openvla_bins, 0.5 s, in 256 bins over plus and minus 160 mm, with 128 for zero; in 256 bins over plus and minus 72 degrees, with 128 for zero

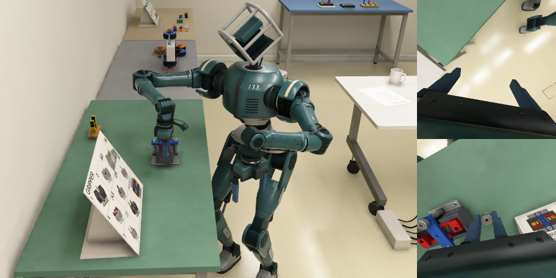R -176 56 1888, -1 89 46, -11 46 -88, 24. L 137 181 1533, -2 88 47, 80 -27 53, 110. Base. Camera 1046, 1 -89 -46

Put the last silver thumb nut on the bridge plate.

90 77 191 129 73 99 24 128 128 128 128 128 128 255 128 128 128
